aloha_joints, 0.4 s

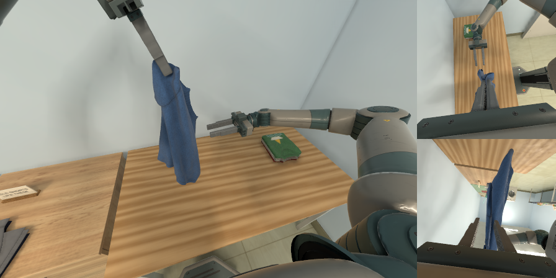R joints 82 62 -103 99 3 50 -111, 580 -177 394, 4 100 -9, -100 4 0, 42. L joints 110 16 -62 87 113 -102 -7, 539 -37 669, 0 -35 -94, -100 0 0, 3. Torso joints 855. Base. Head -17 43. Camera 136 -27 785, 69 -22 -69, -30 -95 0
[1.912, 0.272, -1.089, 1.513, 1.969, -1.780, -0.128, 0.02, 1.437, 1.081, -1.798, 1.720, 0.047, 0.880, -1.930, 0.33, 0.855, 0.000, 0.000, 0.000, -0.301, 0.751]

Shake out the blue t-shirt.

[1.912, 0.273, -1.089, 1.514, 1.969, -1.780, -0.128, 0.00, 1.426, 0.996, -1.785, 1.694, 0.030, 0.886, -1.923, 0.27, 0.855, 0.000, 0.000, 0.000, -0.301, 0.751]
